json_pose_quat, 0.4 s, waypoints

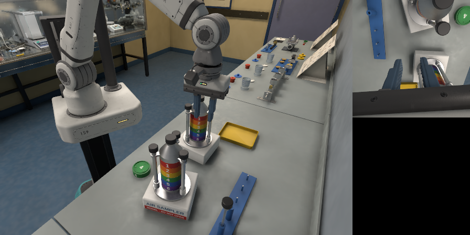R 518 266 296, 0 0 -100, -84 -54 0, 30. Base. Camera 895 -47 613, -72 42 -56, 51 86 0
{"arm": {"position": [0.518, 0.266, 0.296], "rotation": [0.000, 0.877, -0.480, 0.000], "gripper": 0.030}, "base": [0.000, 0.000, 0.000]}

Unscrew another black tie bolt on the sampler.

{"arm": {"position": [0.407, 0.303, 0.300], "rotation": [0.002, 0.657, -0.753, -0.003]}}
